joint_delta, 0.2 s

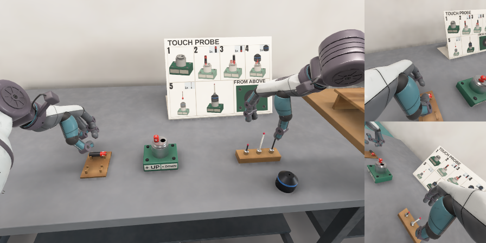R joints 74 60 -57 127 -137 79 -122, 641 -222 974, 0 0 -100, 100 5 0, 77, tips 22 9 153, 34 107 155, 9 107 154. L joints 75 40 -44 74 82 -65 4, 850 223 915, -23 -40 -89, -92 38 7, 13, tips 24 -35 133, 26 -82 135, 9 -54 92. Torso joints 480. Camera 298 224 1343, 72 -38 -58, -46 -89 1

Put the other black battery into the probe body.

R500500500500501500500500t500500500i500500500m500500500 L494494497486491510487501t500500500i501500500m500500500
